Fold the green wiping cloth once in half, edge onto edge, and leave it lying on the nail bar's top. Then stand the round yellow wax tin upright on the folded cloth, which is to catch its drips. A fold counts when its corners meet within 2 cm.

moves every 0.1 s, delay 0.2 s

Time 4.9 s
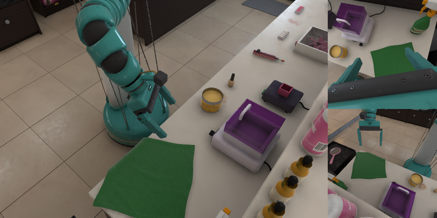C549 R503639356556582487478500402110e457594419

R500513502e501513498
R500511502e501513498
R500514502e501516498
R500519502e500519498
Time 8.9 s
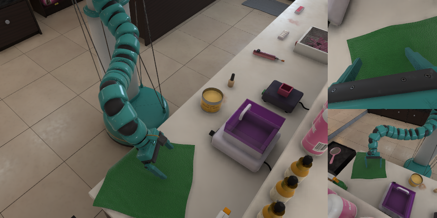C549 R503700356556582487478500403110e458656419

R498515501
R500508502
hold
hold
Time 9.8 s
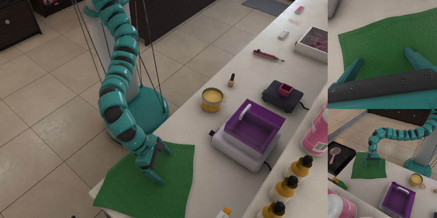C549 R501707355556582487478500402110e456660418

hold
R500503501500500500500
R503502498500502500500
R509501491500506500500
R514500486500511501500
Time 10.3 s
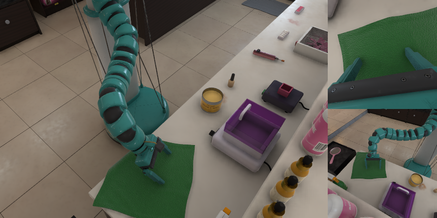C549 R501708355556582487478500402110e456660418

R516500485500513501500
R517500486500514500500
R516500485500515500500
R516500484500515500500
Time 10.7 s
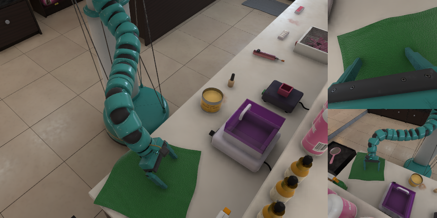C549 R506708350554582480465500406110e462657418

R515501484500515500500
R514500485499516500500
R515501486500515500500
R512495490500511501500
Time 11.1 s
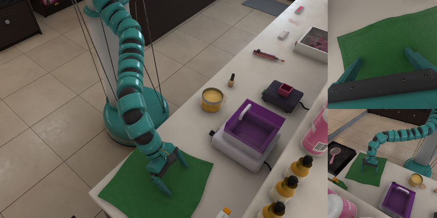C549 R512708343549582469446501416110e471652417

R505485496500506501500
R496477500
R485475501
R485481502
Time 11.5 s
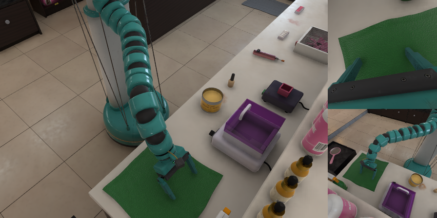C549 R517705338543582462433500425110e477645417

R492491502
hold
R499499501
hold
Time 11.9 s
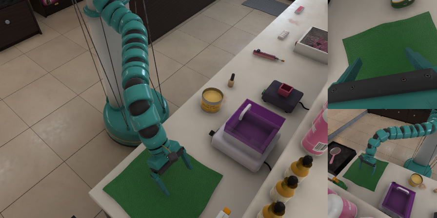C549 R512698338542582462433500426110e475642418

R496498502500501500460
R480499501501507500460
R461499499503513500460
R452499499505516500500e483493501
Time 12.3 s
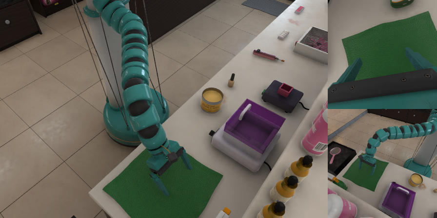C549 R511698338542582462433500426110e475642418

R451499499505516500460e482492499
R451499499504516500460
R450500499504516500466
R452502499505516500500
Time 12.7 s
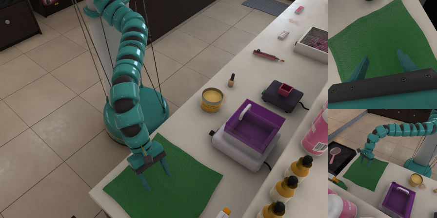C549 R493698337534584458419504442064e469640420

R452502499505516501500
R456503499504515501500
R457505499504514500500
R459506500504513500500
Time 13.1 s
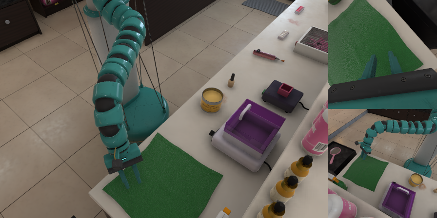C549 R472699336524587457407507463030e461639419

R462507500503513500500
R470508500502510500500
R480510501502507500500
R489512501
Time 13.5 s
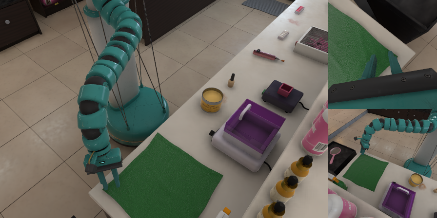C549 R454702335515590458402509483030e453639417

R496512501
R499507501
hold
hold
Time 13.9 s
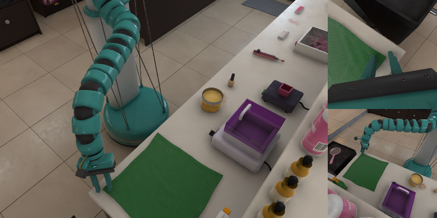C549 R449707335513590459401509489030e450641416

R500500501500500500470
hold
hold
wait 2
R500500501
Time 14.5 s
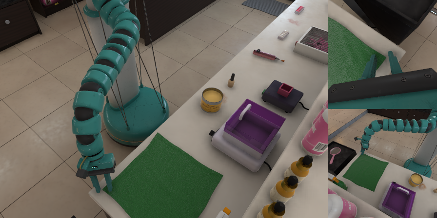C549 R448708335513590459401509490024e450642416

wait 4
Re500507499
hold
R499500501
hold
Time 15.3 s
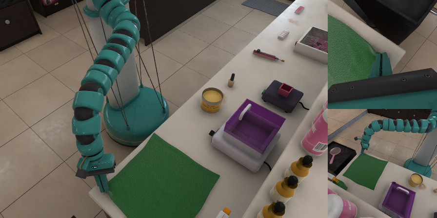C549 R449708335513590459401509490003e450642416

hold
hold
Re485544501
Re481550501
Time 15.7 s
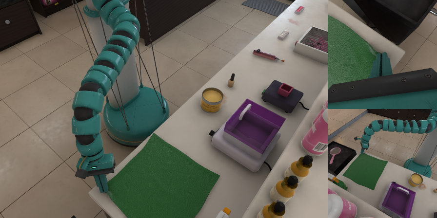C549 R448708334513590459401509490003e450643416

Re481544500
Re486527500
Re490514497
Re491510496
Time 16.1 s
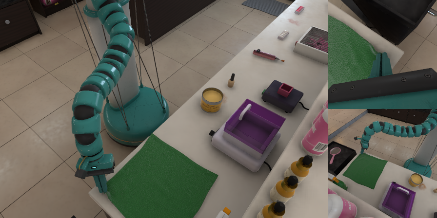C549 R448708334512590459401508490003e445656416

R501501501500500500500
Re494509496
hold
Re494507498
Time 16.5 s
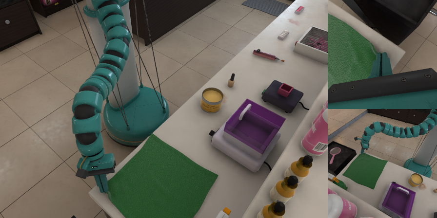C549 R449708334512590459401509490003e441660416

R500501502
Re495506498
hold
hold
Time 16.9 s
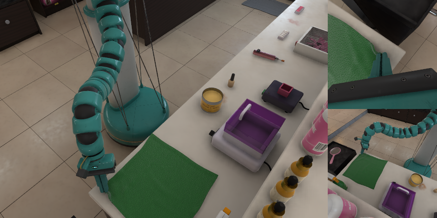C549 R449708334512590458401508490003e439663415

Re498503497
hold
hold
R501501502
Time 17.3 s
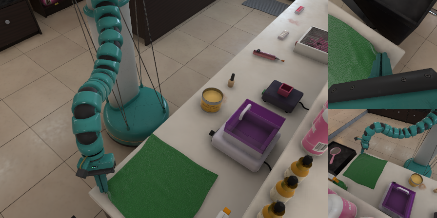C549 R448708334512590458401509490003e438665415

R501501502
Re496502498
R500501501
hold
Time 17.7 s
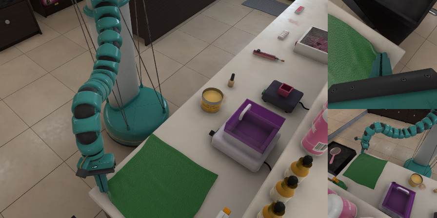C549 R448708335512590458401508490003e438665415

hold
R501501501
hold
Re496496500
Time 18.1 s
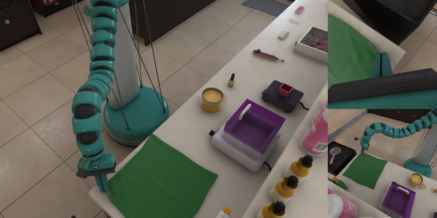C549 R449708335512590459401509490003e438666414

R499501501
Re494493502
R500501502
Re494494501
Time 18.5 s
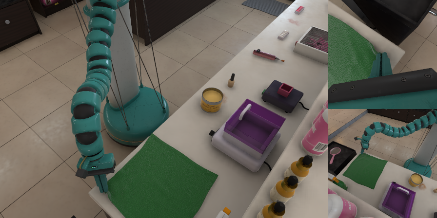C549 R448708334512590458401509490003e436665414

hold
R500501502e493492500
Re492491501
Re490489500
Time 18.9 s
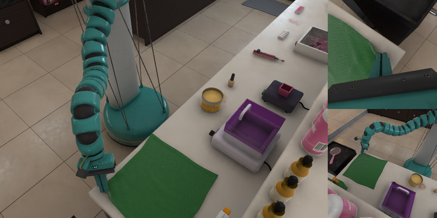C549 R448708334512590458401509490003e435662415

R500501501e490489499
R500500502e490488499
R501499502e491488498
R509490506501506498500e503491502
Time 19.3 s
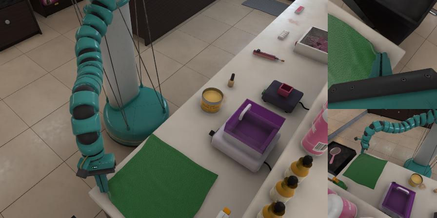C549 R449708334512590459401508490003e432658416

R519479509501514496500e517494503
R526472511501518495500e525493504
R526471512502519495500
R522468512501517497500
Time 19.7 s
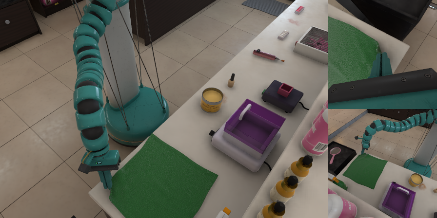C549 R454703337510590458401512503003e434655417

R520466514501514500500
R518464517500510503500e522477507
R517464521499507505500e521477511
R520468522496506504500e525487518
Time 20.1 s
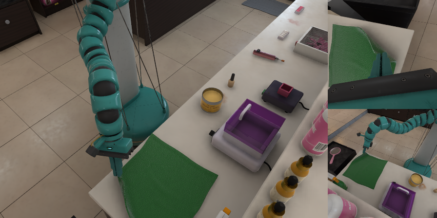C549 R463690342504590458404515525002e445650419

R525472523494506501500e538502523
R518476528492504500500e544512532
R506478534492503500500e547514540
R495485537493501501500e545512540
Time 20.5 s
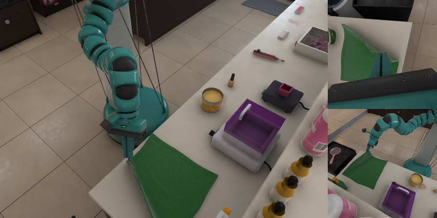C549 R472677351497587451406515531002e457645427

R489493537495499502500e541511537
R490504531497494504500e532513528
R494515525499488506500e521516518
R498523520500484507500e513521511
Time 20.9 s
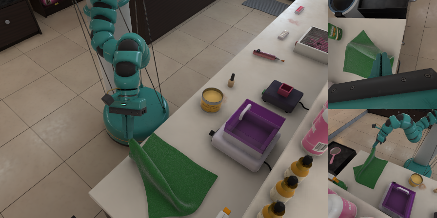C549 R470672365499582443406518528002e476650445

R501526518500483507500
R501518513500487505500e504517507
R501508507e500510499
hold
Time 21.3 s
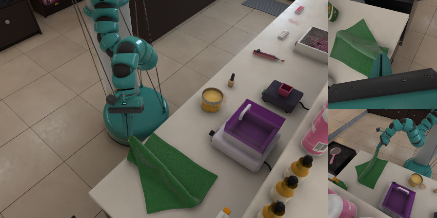C549 R469681373505582442401510506002e483658452

hold
hold
hold
hold
hold
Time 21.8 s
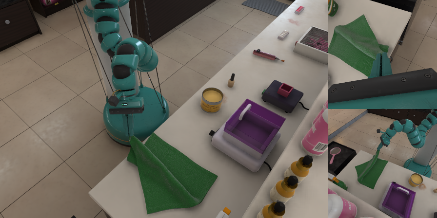C549 R469682373505582443400509503002e483660452

R503501504499492503500
R507504507498485505500
R509505509498483506500
R509504509498483506500
R508504508498483506500
